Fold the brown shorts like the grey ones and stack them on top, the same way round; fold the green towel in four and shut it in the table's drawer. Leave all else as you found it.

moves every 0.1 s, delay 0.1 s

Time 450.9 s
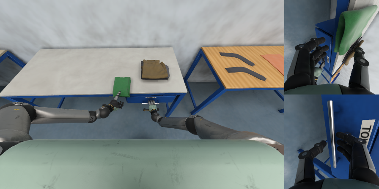C558 R524723363490557582500418557024t500478645i523519647m500520647r477521646e571620281 L452685351526565572500426567075t500578644i523475647m500485647r477479647e379585283 E500558

R501499499500500500500t500505500i500495500m500495500r500496500
Rt500505500i500495500m500495500r500496500
Rt500505500i500495500m500495500r500496500
Rt500505500i500495500m500495500r500496500
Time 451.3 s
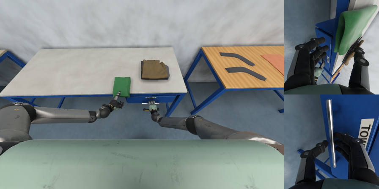C558 R524723363490557582500418557013t500483645i523514647m500514647r477516646e571620281 L452685351526565572500426567075t500578644i523475647m500485647r477479647e379585283 E500558

R500499499t500505500i500499500m500495500r500496500
Rt500505500m500495500r500496500
Rt500505500m500499500r500496500
Rt500505500r500495500
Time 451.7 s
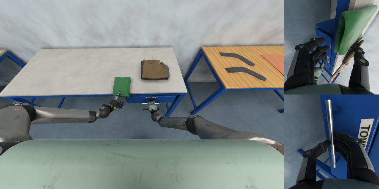C558 R524723363490557582500418557005t500489645i523514647m500511647r477512646e571620281 L452685351526565572500426567075t500578644i523475647m500485647r477479647e379585283 E500558

Rt500505500r500495500
Rt500503499i500497499m500497499r500499500
Rt500513493i500491497m500490496r500494497
Rt500523486i500486494m500485494r500488494
R501499497t500527482i500484493m500483492r500485492
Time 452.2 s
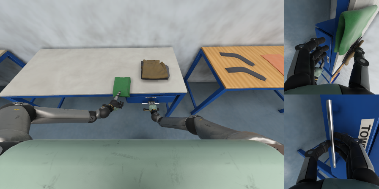C558 R524723363490557582500418557001t500492645i523512647m500510647r477509646e570620281 L452685351526565572500426567075t500578644i523475647m500485647r477479647e379585283 E500558

R501498494r500487494
R501497492t500524485i500485494
R500495492i500488495m500488495
R500494493m500490496r500493497
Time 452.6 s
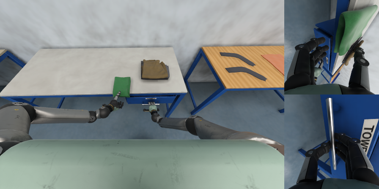C558 R524724360490557581500418558000t500497642i523506644m500504644r477503643e571620279 L452685351526565572500426567075t500578644i523475647m500485647r477479647e379585283 E500558

R500494493
R500494493
R500494493
R500494495
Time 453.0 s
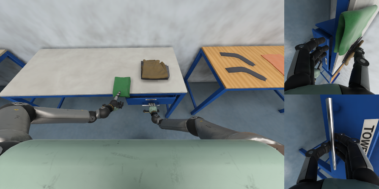C558 R524724358490557581500418558000t500497642i523506645m500504645r477502643e572620279 L452685351526565572500426567075t500578644i523475647m500485647r477479647e379585283 E500558

R500494497
Rm500489495r500494498
Rm500488494
Rt500522486i500489495r500492496
R500494495
R500494490
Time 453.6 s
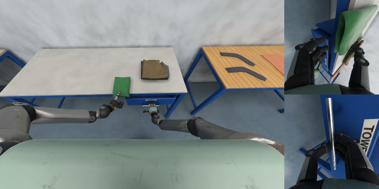C558 R524724357490557581500418558000t500497642i523506645m500504645r477502644e573621278 L452685351526565572500426567075t500578644i523475647m500485647r477479647e379585283 E500558

R500494485
R500494483
R499494481
R499494480
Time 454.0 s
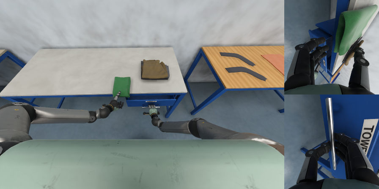C558 R524724351490557581500418558000t500496642i523505645m500504645r477502644e575621276 L452685351526565572500426567075t500578644i523475647m500485647r477479647e379585283 E500558

R499494478
R499494476
R499494475502500501500
R498494474
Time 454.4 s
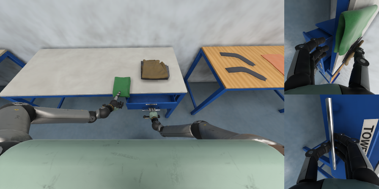C558 R524724343490557581500418557000t500496642i523505645m500505645r477502644e578622272 L452685351526565572500426567075t500578644i523475647m500485647r477479647e379585283 E500558

R498494473
R498495472501500500500
R498495472t500523485
R497495471r500492496 L500499499
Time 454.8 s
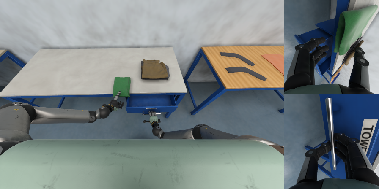C558 R524724332490556582500417556000t500496642i523505645m500505646r477502644e579624268 L452685351526565572500426567075t500578644i523475647m500485647r477479647e379585283 E500558

R497495471501500501500
R497495471
R497495471501499501500
R496495472
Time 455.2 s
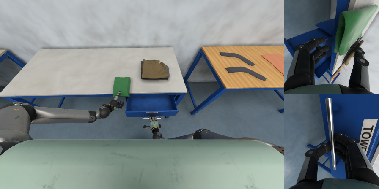C558 R524724323490556582500417556000t500496642i523505645m500507646r477501643e579626264 L452685351526565572500426567075t500578644i523475647m500485647r477479647e379585283 E500558

R496496473
R496496474
R496496475501500500500
R496496477
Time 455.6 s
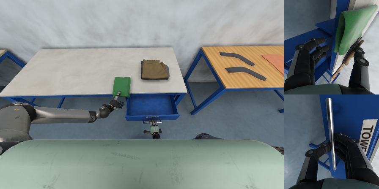C558 R524724311490555583500417556000t500496642i523505645m500508647r477501643e579627257 L452685351526565572500426567075t500578644i523475647m500485647r477479647e379585283 E500558

R496496478
R495496479
R495496481
R496496484501499501500m500484492
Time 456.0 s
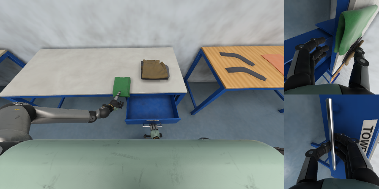C558 R525724305490555583500417555000t500497642i523505645m500508647r477501643e579628254 L452685351526565572500426567075t500578644i523475647m500485647r477479647e379585283 E500558

R496496489
hold
hold
hold
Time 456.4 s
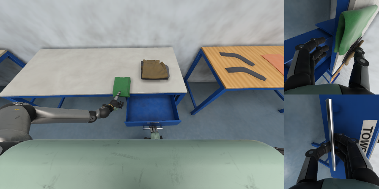C558 R524724301489554583500416554000t500497642i523504644m500508647r477499643e578629252 L452685351526565572500426567075t500578644i523475647m500485647r477479647e379585283 E500558

Lt500511494
Lt500514492
hold
Lt500506496
hold
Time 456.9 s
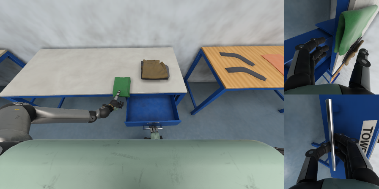C558 R524724301489554583500416554000t500497642i523503644m500508647r477499643e578629252 L452685351526565572500426567087t500590638i523475647m500485647r477479647e379585283 E500558

Lt500501499
hold
hold
Lt500501499
hold
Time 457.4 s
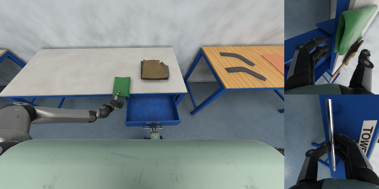C558 R524724301489554583500416554000t500497642i523503644m500508647r477499643e578629252 L452685351526565572500426567088t500591636i523475647m500485647r477479647e379585283 E500558

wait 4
L499498498
hold
L500499499
hold
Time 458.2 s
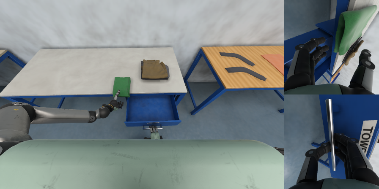C558 R524724301489554583500416554000t500497642i523503644m500508647r477499642e578629252 L452685351526565572500426567089t500591636i523475647m500485647r477479647e379585283 E500558

hold
L500502500501500500500
L499505501502499500500
L499506502503499501500
L500506503503499501500
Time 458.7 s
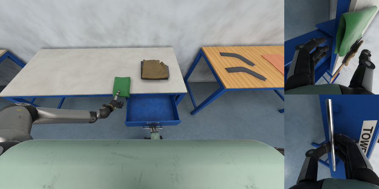C558 R524724301489554583500416554000t500497642i523503644m500508647r477499642e578629252 L452687352525563573500424565089t500591636i523475647m500485647r477479647e380587284 E500558

L500507505503499501500
L499508505504499501500
L499507506504499501500
L499506507504498501500
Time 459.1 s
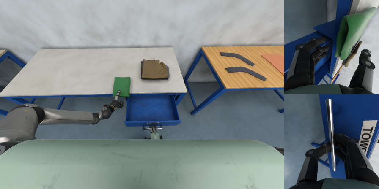C558 R524724301489554583500416554000t500497642i523503644m500508647r477499642e578629252 L451690355523560577501421561089t500591636i523475647m500485647r477479647e384591284 E500558

L500504508504498501500
L500503508504498501500
L500501510504499501500
L499500512503499501500
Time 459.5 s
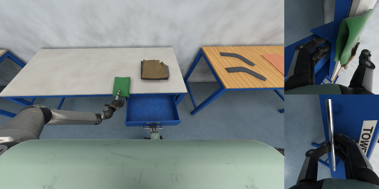C558 R524724301489554583500416554000t500497642i523503644m500508647r477499642e578629252 L451692360520555581500417556089t500591636i523475647m500485647r477479647e388595285 E500558

L499500513502499500500
L500500514502499500500
L500500512502498501500
Rr500495498 L500499510502498501500
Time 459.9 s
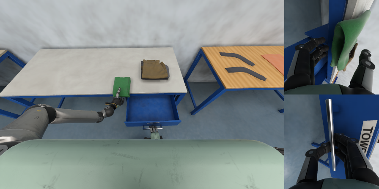C558 R524724301489554583500416554000t500497642i523503644m500508647r477499642e578629252 L451692366518553583500416554089t500591636i523475647m500485647r477479647e391596287 E500558

L500495508
L499491507
Rm500483492r500495497 L500487505
Rt500523485 L500486503e496491505
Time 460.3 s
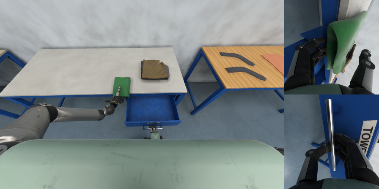C558 R524724301489554583500416554000t500497642i523503644m500508647r477499643e578629252 L451689370517552584500415553089t500591636i523475647m500485647r477479647e391595288 E500558

L500487501
L500489500
L500490499
L500491499
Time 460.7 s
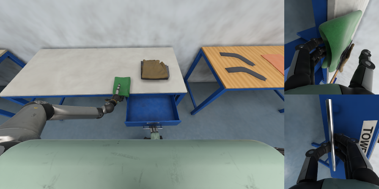C558 R524724301489554583500416554000t500497642i523503644m500508647r477499642e578629252 L451685370517552583500415553089t500591636i523475647m500485647r477479647e388592289 E500558

L500491499
L500492499
L500494499
hold
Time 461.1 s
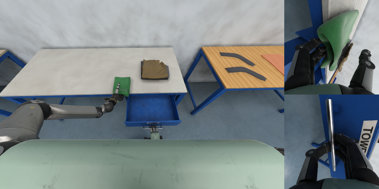C558 R524724301489554583500416554000t500497642i523503644m500508647r477499642e578629252 L451682370518552583500415553089t500591636i523475647m500485647r477479647e387590288 E500558

hold
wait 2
Lt500484508
Lt500473513
L500499499t500469513
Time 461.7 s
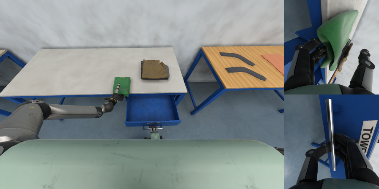C558 R524724301489554583500416554000t500497642i523503644m500508647r477499642e578629252 L451682370517552583500415553079t500581642i523475647m500485647r477479647e387590288 E500558

Lt500468510
Lt500467506
Lt500468503
Lt500473500
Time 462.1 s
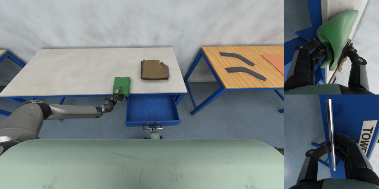C558 R524724301489554583500416554000t500497642i523503644m500508647r477499642e578629252 L451682370517552583500415553043t500545652i523475647m500485647r477479647e387590289 E500558

Lt500479498
Lt500484496
Lt500487495
Lt500489495
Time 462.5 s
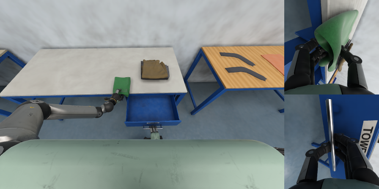C558 R524724301489554583500416554000t500497642i523503644m500508647r477499642e578629252 L451682370517552583500415553022t500524649i523475647m500484647r477479647e387590288 E500558

hold
Lt500495497
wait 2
Lt500491499i500507500m500507499r500507500
Lt500473487i500510500m500515494
